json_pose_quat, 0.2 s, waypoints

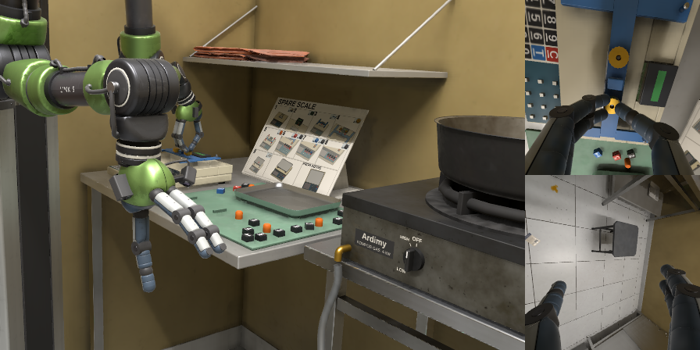R 336 -398 148, 48 -34 -81, 66 -47 58, 126, tips 0 -75 146, 12 74 147, -12 74 147. L 108 681 110, -1 -1 -100, 68 74 -1, 7, tips 0 12 143, 12 -12 145, -12 -13 145. Base. Camera 498 -1076 423, -8 97 -21, 99 9 5
{"right": {"position": [0.336, -0.398, 0.148], "rotation": [0.272, 0.845, 0.438, 0.142], "gripper": 0.126, "thumb": [0.000, -0.075, 0.146], "index": [0.012, 0.074, 0.147], "middle": [-0.012, 0.074, 0.147]}, "left": {"position": [0.108, 0.681, 0.110], "rotation": [0.005, -0.363, -0.932, 0.005], "gripper": 0.007, "thumb": [0.000, 0.012, 0.143], "index": [0.012, -0.012, 0.145], "middle": [-0.012, -0.013, 0.145]}, "base": [0.000, 0.000, 0.000]}

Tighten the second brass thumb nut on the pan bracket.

{"left": {"position": [0.109, 0.682, 0.108], "rotation": [0.003, -0.666, -0.746, 0.001], "gripper": 0.000, "thumb": [0.000, 0.009, 0.142], "index": [0.012, -0.009, 0.144], "middle": [-0.012, -0.009, 0.144]}}
